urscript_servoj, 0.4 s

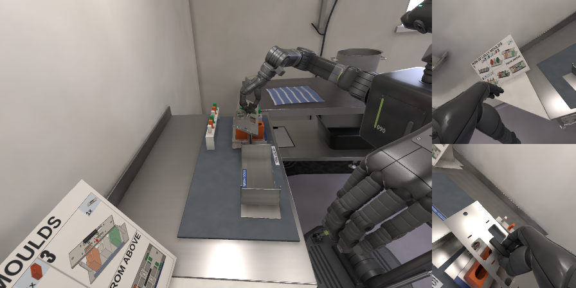R joints 120 69 -97 117 78 -76 53, 472 -293 158, 2 3 -100, 100 -4 1, 1, tips 15 39 122, 20 59 124, 5 53 124, -12 54 121, -28 56 110. L joints 114 64 -66 92 83 -99 26, 480 379 302, 0 0 -100, -100 0 0, 96, tips 15 12 123, 21 -106 124, 4 -106 125, -13 -107 122, -28 -104 102. Torso joints 255. Base. Camera 680 531 534, -5 -84 -54, -99 11 -8
servoj([2.0994, 1.2042, -1.6979, 2.0462, 1.3549, -1.3203, 0.9238]) # right
rq_move(251) # right
set_thumb([0.015, 0.039, 0.122]) # right
set_index([0.020, 0.059, 0.124]) # right
set_middle([0.005, 0.053, 0.124]) # right
set_ring([-0.012, 0.054, 0.121]) # right
set_little([-0.028, 0.056, 0.110]) # right
servoj([1.9915, 1.1116, -1.1437, 1.6089, 1.4445, -1.7328, 0.4596]) # left
rq_move(0) # left
set_thumb([0.015, 0.012, 0.123]) # left
set_index([0.021, -0.106, 0.124]) # left
set_middle([0.004, -0.106, 0.125]) # left
set_ring([-0.013, -0.107, 0.122]) # left
set_little([-0.028, -0.104, 0.102]) # left
set_torso([0.255])
set_base([0.000, 0.000, 0.0000])

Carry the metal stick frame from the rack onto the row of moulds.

servoj([2.0957, 1.3643, -1.6812, 1.9914, 1.4066, -1.2954, 0.6956]) # right
rq_move(255) # right
set_thumb([0.015, 0.054, 0.117]) # right
set_index([0.020, 0.047, 0.121]) # right
set_middle([0.005, 0.050, 0.123]) # right
set_ring([-0.012, 0.051, 0.120]) # right
set_little([-0.028, 0.055, 0.110]) # right
servoj([1.9898, 1.1123, -1.1445, 1.6097, 1.4438, -1.7313, 0.4594]) # left
